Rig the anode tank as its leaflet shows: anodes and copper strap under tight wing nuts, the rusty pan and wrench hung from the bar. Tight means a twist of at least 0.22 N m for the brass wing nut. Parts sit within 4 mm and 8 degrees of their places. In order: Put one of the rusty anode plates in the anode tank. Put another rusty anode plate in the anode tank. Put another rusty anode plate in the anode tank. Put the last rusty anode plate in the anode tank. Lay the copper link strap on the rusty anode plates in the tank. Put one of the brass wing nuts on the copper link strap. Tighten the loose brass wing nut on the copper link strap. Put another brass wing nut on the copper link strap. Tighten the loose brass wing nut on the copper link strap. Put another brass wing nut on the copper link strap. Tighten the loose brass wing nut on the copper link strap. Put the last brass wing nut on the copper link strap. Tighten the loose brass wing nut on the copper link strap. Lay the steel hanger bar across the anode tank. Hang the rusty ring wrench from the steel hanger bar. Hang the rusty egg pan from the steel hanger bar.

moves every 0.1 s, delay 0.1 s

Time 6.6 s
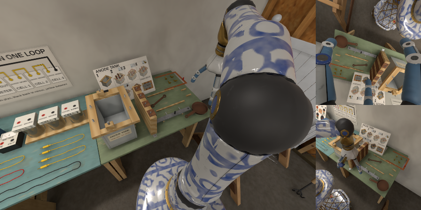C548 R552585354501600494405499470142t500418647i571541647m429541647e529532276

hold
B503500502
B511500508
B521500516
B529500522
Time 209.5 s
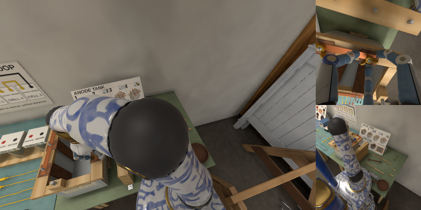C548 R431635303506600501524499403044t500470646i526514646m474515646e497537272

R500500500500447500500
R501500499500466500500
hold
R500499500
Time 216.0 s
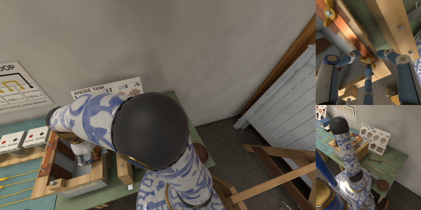C548 R432635302505600503565499424044t500470646i526515646m474515646e498537273

R500500500500544500500t500511500i490494500m510494500
R499500500500535500500t500512500i490494500m510494500
R500500501500540500500t500501499i498499499m502499499
R500500501500550500500t500505498i493496497m507496497
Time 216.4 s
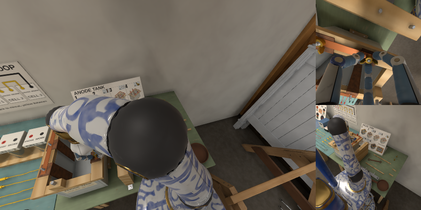C548 R431635303506600499499499400021t500482646i516509646m484509647e497537270

R500500500500555500500t500503500i496498500m504498500e497501491
R500500499500557500500t500503500i495499499m503498499
R499500499500557500500t500504498i491498496m506497497
R499500500500557500500t500506496i487496493m510495494e495503490
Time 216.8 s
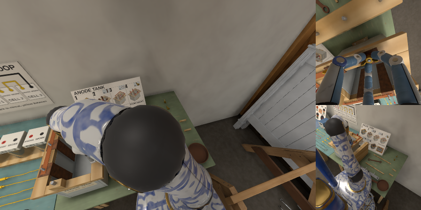C548 R431635305503600495426499433015t500485645i516505646m487507645e495538267

R499500501500557500500
R499500501500557500500t500505498i488497495m509495496
R499499501500557500500i488498495e493504487
R499499501500558500500i487499495m508496496
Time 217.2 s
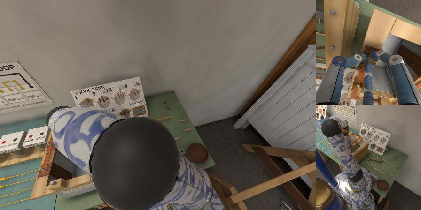C548 R432635305499600494401499511012t500487644i516503645m489506644e493539262

R499499501501558500500
R500499501500557500500e492506484
R499500501500557501500m508497496
R499500502501557501500
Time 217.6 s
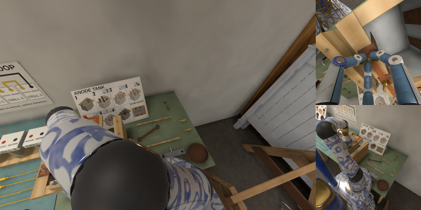C548 R434635305495600497442499582012t500486645i515503645m488505645e490542256

R500499502500557500500t500506497i489500496e487511479
R500500502500558500500
R500500502500558500500
R500499502500553500500
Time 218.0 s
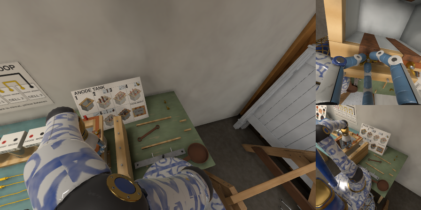C548 R435635304494600502512499599012t500486645i514503645m488505645e486545250

R500500502500534500500e490512486
R500500502501513500500
hold
hold
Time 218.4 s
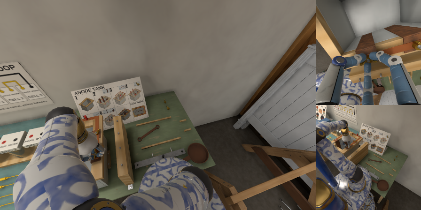C548 R434635303495600504551499586012t500486645i514503645m487505645e482550244

R501500502500499500500t500505498i493500497m508498496
R501500502500497500500t500502499i497500499m503499499
R501500503500490500500t500499500i501500500m499500500
R501500503500481500500t500499500i501501500m499501500
R501500502500465500500t500499500i502502500m499502500
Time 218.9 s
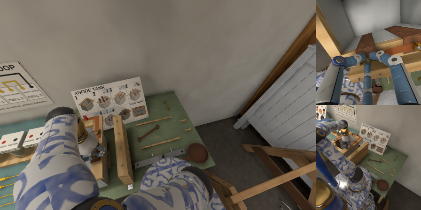C548 R434635303495600504546499589014t500485645i514503645m486505645e482549245

R501500501500450500500t500499499i502502500m498502500
R501499501500443500500t500495499i506504500m494504500e513487520
R500499500500442500500t500487500i510508501m490507501
R500500499500441500500t500485501i509508501m491507501
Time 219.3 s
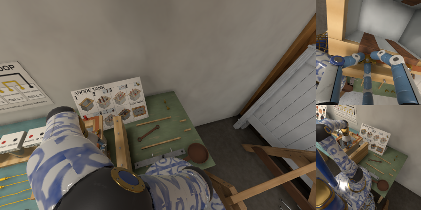C548 R434635305494600499473499596023t500480645i518506645m482508645e488543254

R501499500500442500500t500486501i506507501
R501499501500442500500t500496501m497503501e509493515
R500499500500442500500t500502501
R500500500500442500500
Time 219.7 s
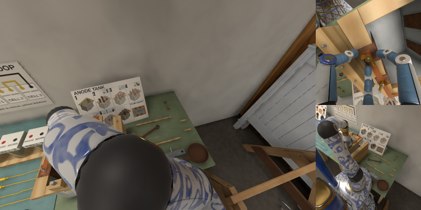C548 R433635306496600495409499542045t500466646i526514646m475514646e492539261

R500500501500443500500t500503500
R500500500500443500500e505497509
R500499499500443500500
R501499499500442500500
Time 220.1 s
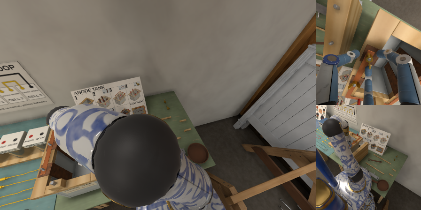C548 R431635305501600494405499470044t500470646i526514646m474515647e494538265

R501499501500442500500
R500500501501443500500e502499506
R499500500501443500500
R500500499500442500500
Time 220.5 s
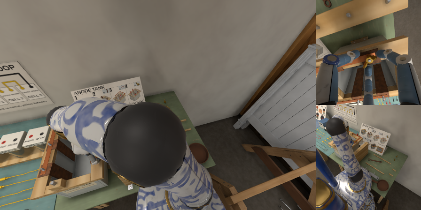C548 R430635304505600498470499405044t500470646i526514646m474515647e496537270

R501500500500442500500
R501500500500442500500
R500499500500446500500e501500503
R500499500500466500500
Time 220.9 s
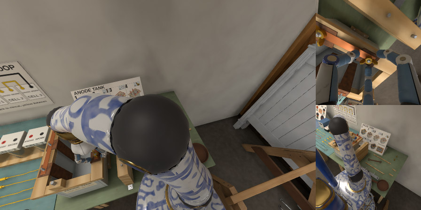C548 R431635302506600502552499415044t500470646i526514646m474515647e498537272

hold
R500500500500498500500
hold
hold
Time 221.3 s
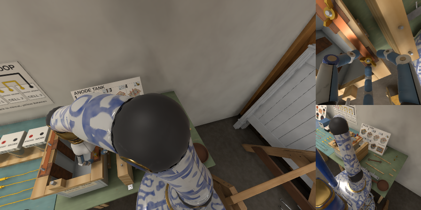C548 R432635302505600504568499427044t500470646i526514646m474515647e498537272

R500500500500517500500t500502500i498500500m503498499
R500500500500532500500t500508500i493497500m508496499
R500499500500533500500t500511500i490495500m511494500
R500499500500530500500t500512500i491494500m510494500
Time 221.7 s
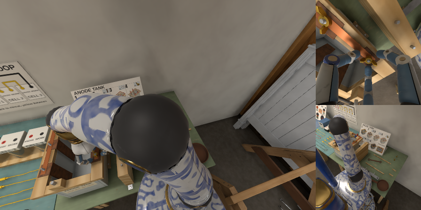C548 R431635302506600502545499411035t500475646i522513646m479512646e497537272

R500500500500539500500t500503500i498499500m501499500
R500500500500552500500t500504499i495497498m505497498e497501492
R500500500500558500500t500502500i498499500m502499500
R500500499500559500500t500504500i496499500m503498500
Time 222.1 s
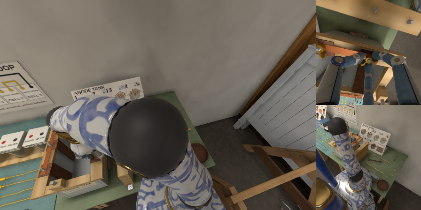C548 R431635303506600498482499402020t500482646i518508646m485508646e496537269

R500500500500559500500i495500501m498501501
R500500500500559500500t500499500i497502500m501500500e495502490
R499500500500560500500t500503499i493499497m505497498
R499501500500560500500t500508497i487496494m512493495
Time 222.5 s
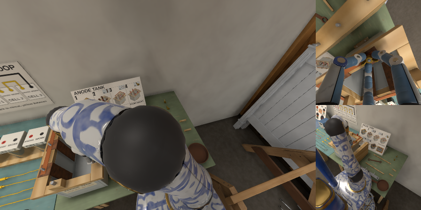C548 R431635305502600494413499450018t500485646i518507648m486508647e495538266

R499501501500559500500t500510496i485495493m513493493e494504487
R500500501500559500500
R499500500500560500500t500508496m511494494e493505485
R499500501500560501500
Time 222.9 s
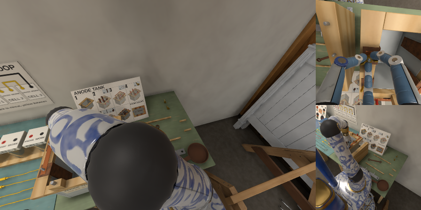C548 R433635306497600495406499535012t500487646i515504646m489506646e492540261

R499500501500560500500e490507482
R500500502500560500500i488498495
R499500501501559500500e488511478
R500500501501559500500
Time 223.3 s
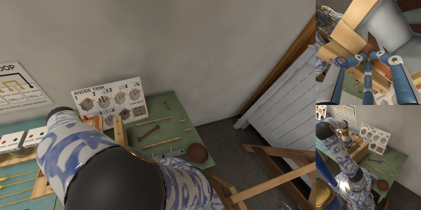C548 R434635305494600499467499594012t500487646i515504646m488505646e488543253

R500500502500560500500e485516477
R500500502500556501500
R500500502500535500500
R500500502500513500500i489499496
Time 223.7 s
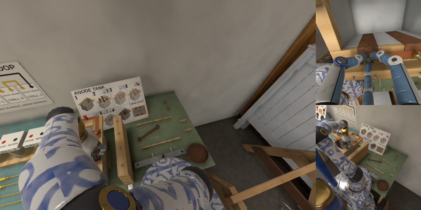C548 R435635303495600504546499589012t500487646i514504646m488505646e483549245

hold
hold
Rt500506497i492499497m509496496
R501500503500497500500t500502499i497500499m503499499
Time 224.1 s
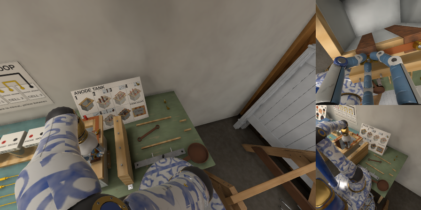C548 R434635303495600504550499586012t500487646i514504646m488505646e483549245

R501500503500490500500t500499500i501500500m499500500
R500500502500481500500t500499500i501501500m499501500
R500500502501465500500t500499500i502502500m499502500e507491511
R501499501501450500500t500499500i502502500m499502500
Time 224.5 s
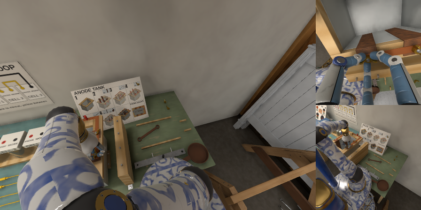C548 R434635303494600503538499593015t500484646i515504646m486505646e484547247

R501500501500443500500t500495499i505504500m496504499
R501500501500442499500t500488500i509507501m491507500e512489521
R501499500500442500500t500484499i509508500m490507500
R501499499500441500500t500486500i506506501e510492517
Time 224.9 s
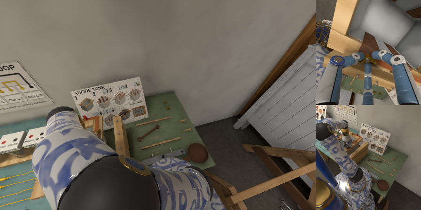C548 R434635305494600499462499593026t500478646i519508646m482509646e489542254

R501499501500442500500t500495500i503504500m496503500
R500500500500442500500t500501500
R500500500500442500500t500504500i501501500
R500500500500442500500e504497510
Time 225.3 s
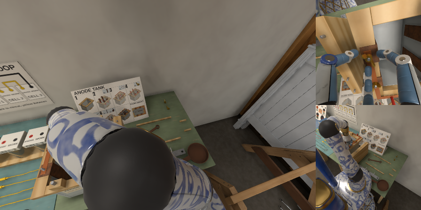C548 R432635306497600494402499521045t500468646i525515646m475515646e494539264

R500500500500442499500
R500500500500443499500
R500499500500443500500
R500499500500442500500e505498507
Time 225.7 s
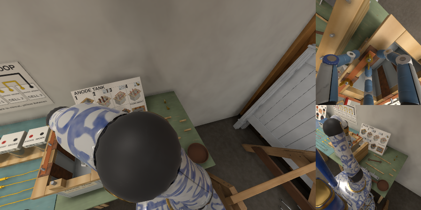C548 R431635305503600495420499440044t500470646i526515646m474515646e496538268

R500500500500442500500
R500500500500442500500
R500499501500442500500
R500499500500442500500e503499504
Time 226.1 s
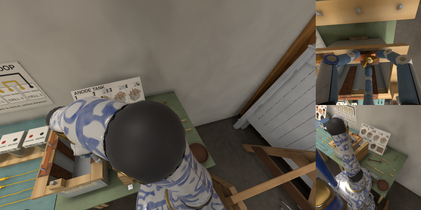C548 R431635303506600499493499400044t500470646i526515646m474515646e497537271

R500500500500442500500
R501500499500447500500
R501500500500466500500
hold
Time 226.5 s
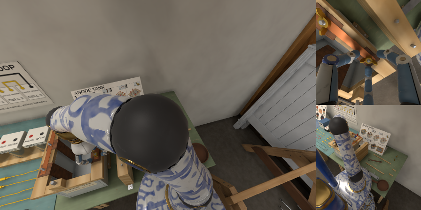C548 R432635302505600504566499425044t500470646i526515646m474515646e498537273

hold
hold
R500499500500513500500t500501500i498499500m502499500
R500499500500524500500t500507500i493496500m507496500
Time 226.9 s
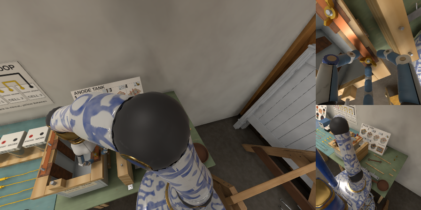C548 R432635302505600504568499427044t500470646i526515646m474515646e498537273

R500500500500527500500t500510500i490494500m510494500
R500500500500528500500t500510500i490494500m510494500
R500500500500538500500t500508501i496498500m504498500e497501493
R500500500500550500500t500503499i495497498m504498498
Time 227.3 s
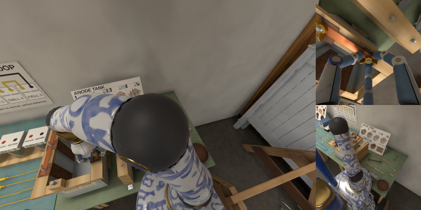C548 R431635302506600501531499405022t500480646i516509647m484509647e497537271

R500500500500555500500t500501500i498499500m502499500
R500500500500556500500i498501500m500499500
R499500500500557500500t500504499i493499497m504497498e496501491
R499500500500557500500t500508497i488496494m509495495
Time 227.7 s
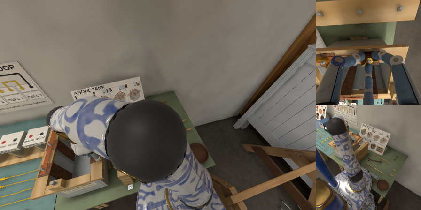C548 R431635304505600496453499412020t500483646i518507647m485508646e496537268

R499500500500557500500t500509496i486495493m511494494
R500500501500557500500e496503490
R499500500500557500500i488498495
R499499500500557500500
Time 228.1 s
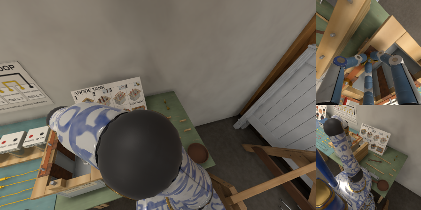C548 R431635305501600494406499466012t500487644i515504645m488507645e494538266

R499500501500557500500e494503487
R499500501501557500500i489499496
R499500502501557500500t500506498i488500496e492506484
R499500502500556501500
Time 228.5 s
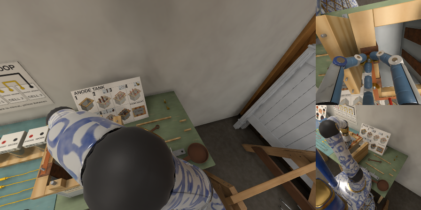C548 R433635305496600496417499556012t500487645i515503645m488506644e491540259

R500500502500556501500e490508482
R500500502500557500500
R500500502500557500500
R500500503500557500500e486514479
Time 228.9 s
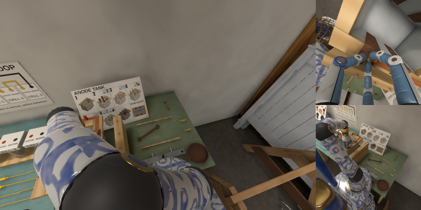C548 R434635304494600500486499599012t500487645i514503645m488506645e487544252

R501500503501557500500
R500500503501553500500
R501500503500534500500
R501500502500513500500t500507496i490501496m510496495
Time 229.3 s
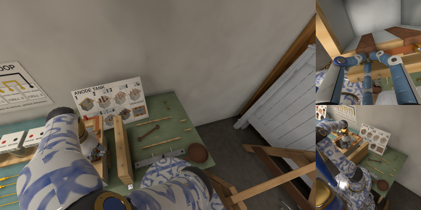C548 R434635303495600504554499584012t500486646i513503645m487505645e483549245

hold
hold
R502500502500499499500t500505497i493500497m508497496
R502500502500497499500t500502499i498500499m503499499
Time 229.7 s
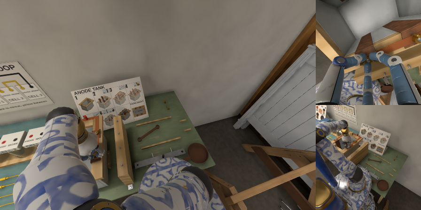C548 R434635303495600505563499577012t500487645i513504645m487505645e482550244

R502500502500490500500t500499500i500501500m499500500
R501500502500481500500t500499500i501501500m499501500
R501500502500464500500t500499500i501501500m498502500e507491511
R501500501500449500500t500499500i502502500m498502500
